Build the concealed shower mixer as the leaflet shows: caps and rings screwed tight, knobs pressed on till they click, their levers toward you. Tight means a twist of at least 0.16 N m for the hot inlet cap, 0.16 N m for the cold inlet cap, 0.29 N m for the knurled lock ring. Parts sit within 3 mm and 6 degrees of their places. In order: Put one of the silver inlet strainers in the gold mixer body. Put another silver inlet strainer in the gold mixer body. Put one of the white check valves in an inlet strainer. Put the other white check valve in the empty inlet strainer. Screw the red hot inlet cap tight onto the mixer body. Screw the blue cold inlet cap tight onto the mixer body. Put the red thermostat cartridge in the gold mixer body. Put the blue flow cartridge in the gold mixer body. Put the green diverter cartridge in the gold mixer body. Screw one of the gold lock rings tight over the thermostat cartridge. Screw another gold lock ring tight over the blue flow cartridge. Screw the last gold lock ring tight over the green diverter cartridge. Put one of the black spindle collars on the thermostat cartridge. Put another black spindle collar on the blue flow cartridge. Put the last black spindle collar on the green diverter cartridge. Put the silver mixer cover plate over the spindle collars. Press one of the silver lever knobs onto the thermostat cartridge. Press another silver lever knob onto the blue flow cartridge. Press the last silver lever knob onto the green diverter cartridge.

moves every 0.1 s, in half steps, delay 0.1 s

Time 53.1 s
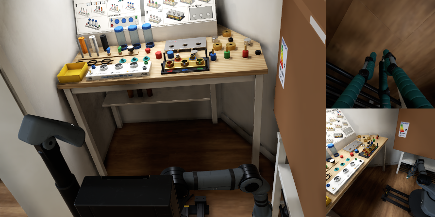C537 R563874446505600502406504534022e545743443

R457408533500572507500
R457406536500572507500
R458408535503572508500
R460410534504572509500
R461414535509572511500
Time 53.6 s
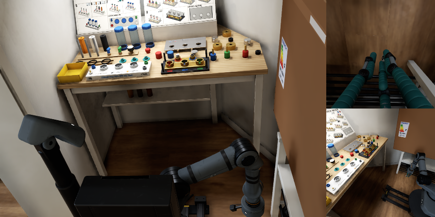C537 R552848455501600502448499585022e541716451

R466420535516570513500e483424489
R471424539522568519500e491434475
R479430538527566523500e496444462
R479430538529566526500
R483428540529564529500
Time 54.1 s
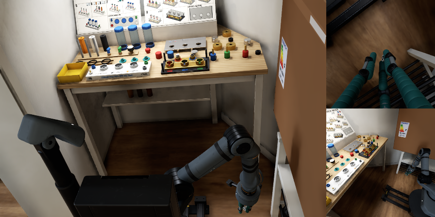C537 R544828465492597524510477597022e536699445

R482426538529564533500
R482426538528562539500
R482426538526560543500
R481426537525558546500
R483424535525556548500
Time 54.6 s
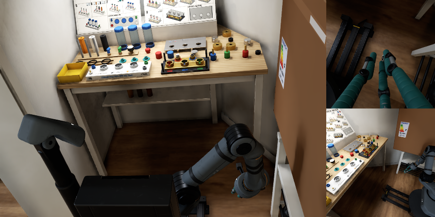C537 R539808475482583552569473567022e535689435

R487424535523552552500
R483424535523548557500
R479422533523546559500
R480422535519544562500
R481422537518540563500
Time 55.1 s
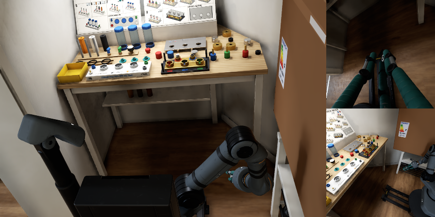C537 R534787484475561575596508526022e535686428

R483430533517532558500
R486438526515524552500
R491456518511516538500
R493474512507510524500
R496488505
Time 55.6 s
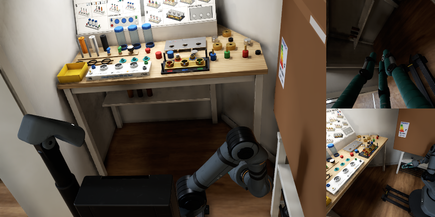C537 R530773490471542586589544509022e535685426

R498496501503502505500
R500500500
hold
hold
R500496500
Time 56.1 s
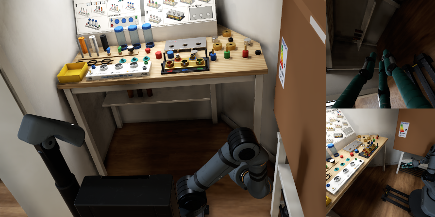C537 R530773490471540587589546508022e536686426

R500490500e502490499
R500484500e504482499
R500478500e503478501
R500472500e501472502
R500466500e500466500
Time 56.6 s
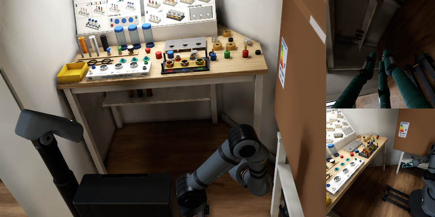C537 R530768490471540587589546508022e536681426

R500460500e500460500
R500454500e497454499
R500448500e494450499
R500450500e494452499
R500454500e497456499
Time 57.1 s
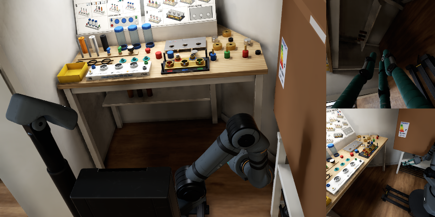C537 R530754490471541587589546508022e535668426

R500458500e500458500
R500458500e500458500
R500460500e503460501
R500456500e500458500
R500458500e503458501
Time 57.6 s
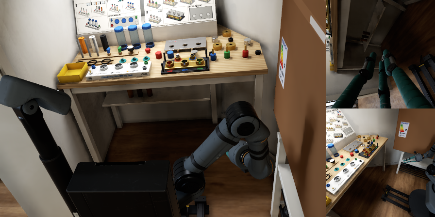C537 R530743490471540587589546508022e535657426

R500456500e500456500
R500458500e500458500
R500460500e503460501
R498458501e503458501
R500454500e500454500
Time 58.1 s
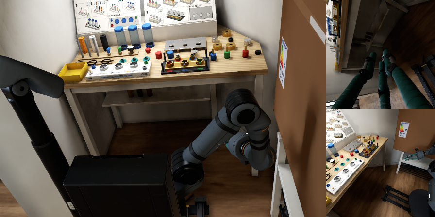C537 R530730490471540587589546508022e535645426

R500454500e497454499
R500460500e503460501
R500460500e503460501
R500456500e500456500
R500456500e500456500
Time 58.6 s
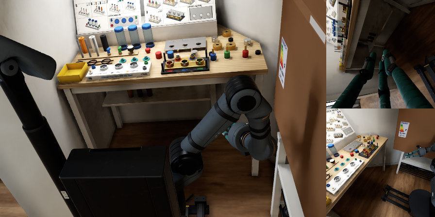C537 R530718490471540587589546508022e535633426

R500456500e500456500
R500454500e500454500
R500454500e500454500
R500454500e500456500
R500458500e503458501
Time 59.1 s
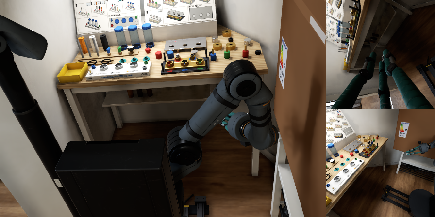C537 R530707490471540587589546508022e534621426

R500456500e500456500
R500456500e500456500
R500458500e502458499
R500460500e502460499
R500460500e500460500
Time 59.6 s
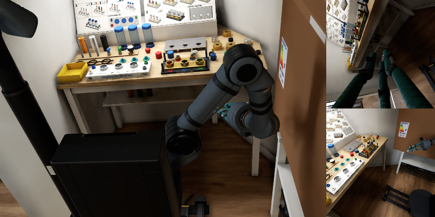C537 R530696490471541587589546508022e535609426

R500458500e500458500
R500458500e501458502
R500458500e503458501
R500456500e502456499
R500456500e500456500
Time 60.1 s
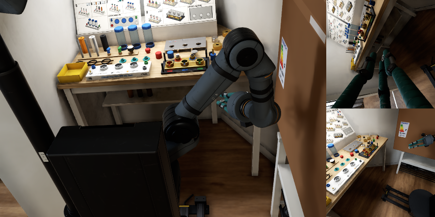C537 R530683490471541587589546508022e535597426

R500458500e501458502
R500462500e507460500
R500468500e510466501
R500474500e507472500
R500480500e502480499
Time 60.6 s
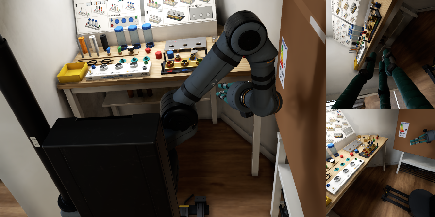C537 R530675490471540587589546508022e536588426

R500486500e497488499
hold
hold
hold
hold
B502500500
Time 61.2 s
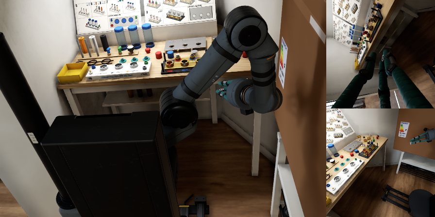C537 R530673490471540587589546508022e536586426

B508501500
B517501500
B527500500
B536500500
B545500500
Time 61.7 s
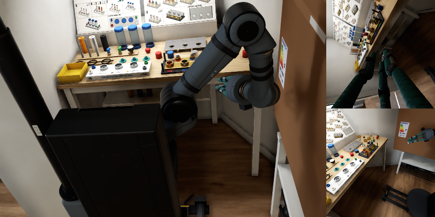C537 R531673501471540587589546508022e537586436

B552500500
B558500500
B563500500
B566501501
B568501501
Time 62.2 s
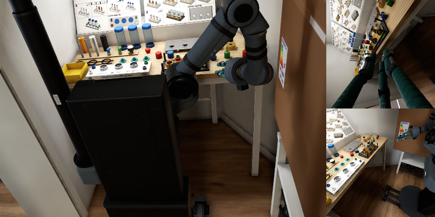C537 R535673533471540587589546508022e541586469

B568500500
B567500500
B564500500
B560500500
B555500500
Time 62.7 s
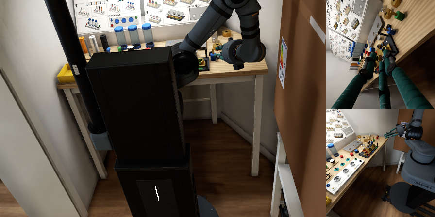C537 R539673569471541587589546509022e545586504

B548500500
B540501500
B531501500
B521500500
hold
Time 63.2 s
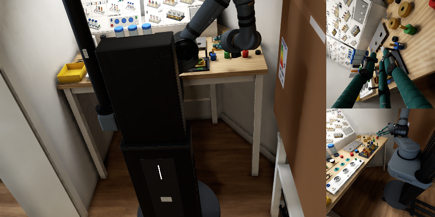C537 R541673589471541587589546509022e547586524

hold
hold
hold
hold
hold
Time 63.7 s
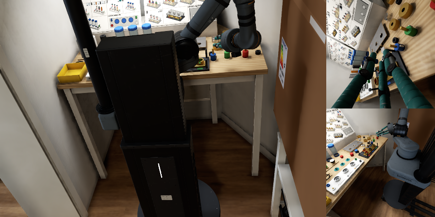C537 R541673589471540587589546508022e547586524

hold
R504508502
R511520505
R517536508
R524548511
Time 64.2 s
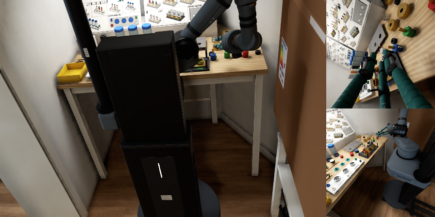C537 R543677590471540587588546509022e551590525

R528556513
R529558512
R524554511
R517550508
R509542503
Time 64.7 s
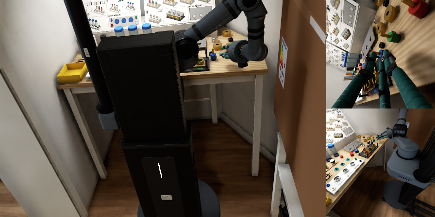C537 R550692593470540587588546509022e562604528

R506532501
R503522501
R500512500
R500506500
hold
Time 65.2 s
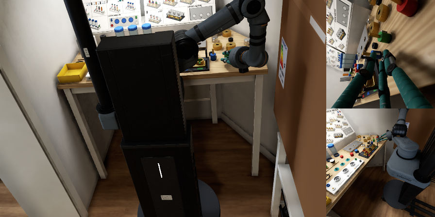C537 R551697593471540587588546509022e564609528

hold
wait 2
R500502500
R500506500
R500508500
R500508500
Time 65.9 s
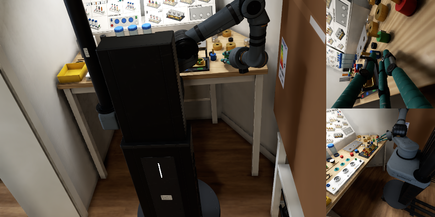C537 R551699593471540587589546509022e564610528

R501506497
hold
R501502494
hold
hold
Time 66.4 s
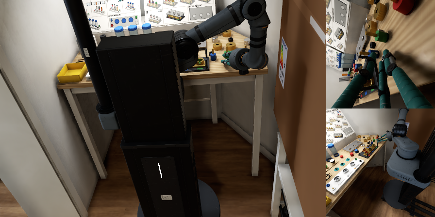C537 R551699592471540587589546509022e565611528

hold
R500502500497500499513
hold
R500500500500500500500
hold
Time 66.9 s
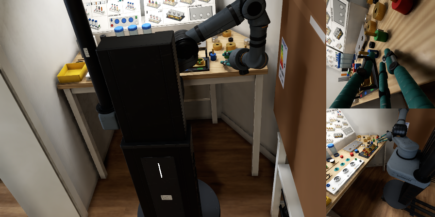C537 R551700592471541586589546508035e565611528

hold
R502498499
R502494496
R504484488
R505476482
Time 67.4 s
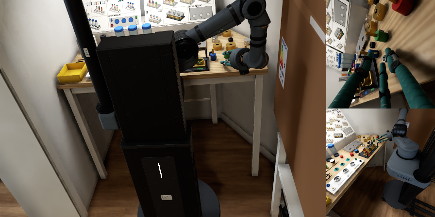C537 R551698591471541586589545508035e564609527

R507468478498498497500
R508464480496496491500
R504470488490490478500
R501482497484484465500
R499492506478476457500
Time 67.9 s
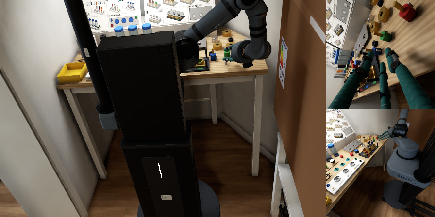C537 R553690587473552581594531512035e556595526

R498496508474470450500
R497498509471466449500
R494498509471462452500
R495500511468460456500
R497502509467458457500
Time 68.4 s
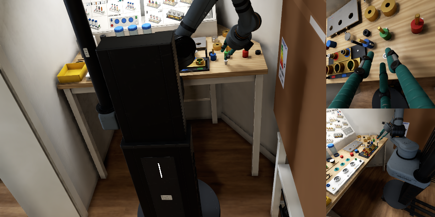C537 R552690589480581556591494540035e535581539

R496504508467454462500
R497508507467454464500
R500510507465452468500
R497508509464450471500
R496508508465452476500
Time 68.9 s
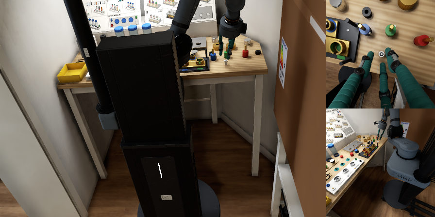C537 R551691591493597522560487579035e521578552

R497506507466456482500
R499504503472466487500
R500504500481478493500
R499504498491490497500
hold
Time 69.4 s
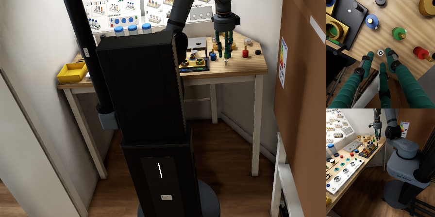C537 R551692592501600500536499593035e517580562

hold
hold
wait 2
R500510500
R500520500
R500530500
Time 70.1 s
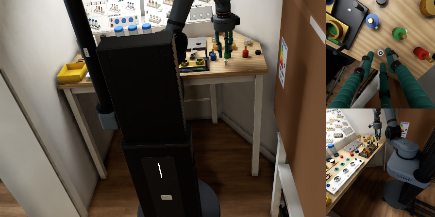C537 R551694592501600500536499593035e518581563

R503532501
R503524501
R500514500
R497506499500500500500
hold
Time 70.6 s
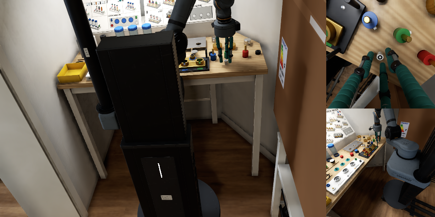C537 R551700592501600500536500593035e520583565

R500500500
R503500501500500500477
hold
hold
hold
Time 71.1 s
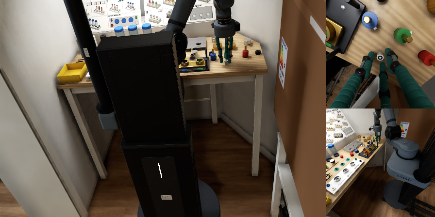C537 R551700592500600500536500593025e520583565

hold
hold
hold
R500500500500500500494
hold
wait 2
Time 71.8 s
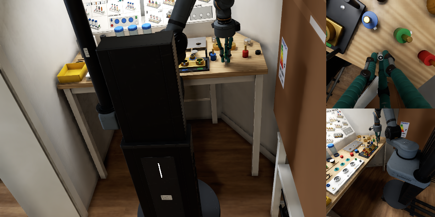C537 R551700592501600500536500593016e520583565

hold
hold
hold
R500490500
R498478501
R494464502
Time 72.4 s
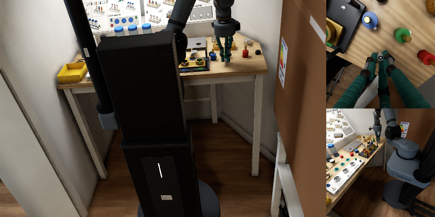C537 R551698592501600500536500593016e519582564

R486454507
R463458517
R441466527
R424476534498500501500
R414482538
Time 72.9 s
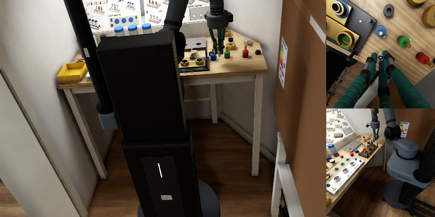C537 R537687599501600500536500593016e508577563

R411486540
R411486540
R414488538
R423490532
R441500523
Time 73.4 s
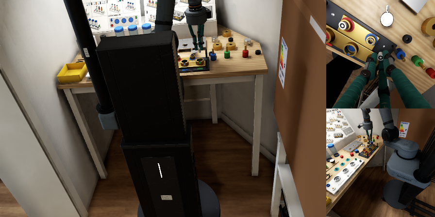C537 R516684607501600500536500593016e493575566

R461510517
R481514510
R495512503
R500506500
R502502499
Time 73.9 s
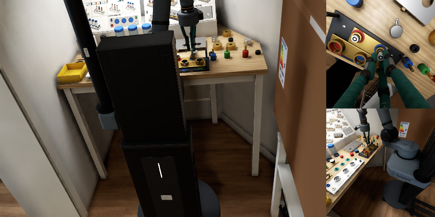C537 R510686610500600500536500593016e490576569

hold
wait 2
R499504498
R497510499
R498512501
R498510501
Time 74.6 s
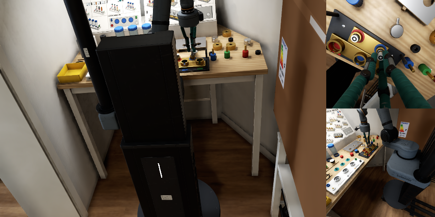C537 R510688609500600500536500593016e490576569

R500508500
R500508500
R500510500
R499510498
R499510498
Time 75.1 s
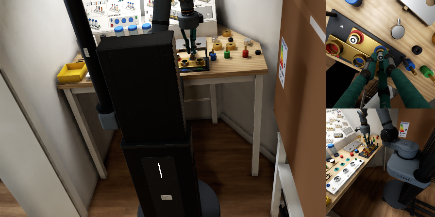C537 R510691610500600500536500593016e491577571

R500508500
R500504500
hold
hold
R500502500500500500514
